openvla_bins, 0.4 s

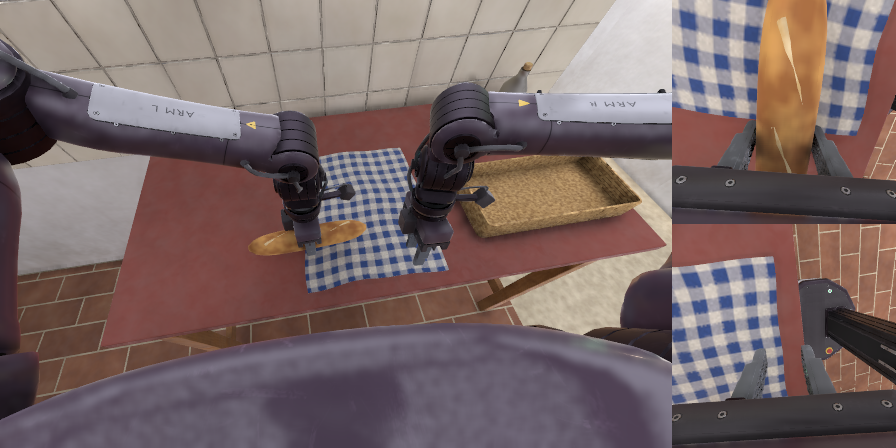R 165 56 539, 3 68 73, 12 73 -68, 36. L -62 34 601, 0 51 86, 21 84 -50, 55. Base. Camera 594, 0 -51 -86

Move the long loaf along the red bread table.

128 128 128 128 128 128 83 140 133 128 128 135 140 123 128 128 128
